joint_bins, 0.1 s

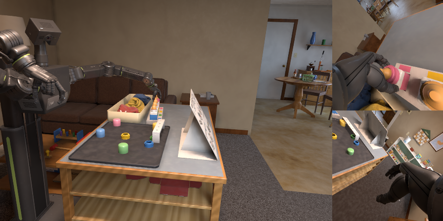R joints 30 127 -24 101 138 -60 -26, 384 -472 333, 0 0 -100, 96 29 0, 56, tips 13 5 105, 20 74 105, 5 74 105, -9 34 55, -18 33 50. L joints 105 61 -123 60 72 -58 67, 580 598 104, 0 -1 -100, -52 -86 1, 57, tips 12 -4 105, 20 -74 105, 5 -74 105, -8 -34 54, -17 -32 48. Torso joints 668. Base. Camera 839 -1154 521, -10 96 -27, 99 11 4

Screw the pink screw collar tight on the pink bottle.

128 128 128 128 128 128 128 178 128 128 128 128 128 128 128 128 128 128 128 128 128 128 128 119 113 132 103 134 110 146 178 128 127 128 129 129 128 128 129 128 128 128 128 128 128 129 128 128 128 128
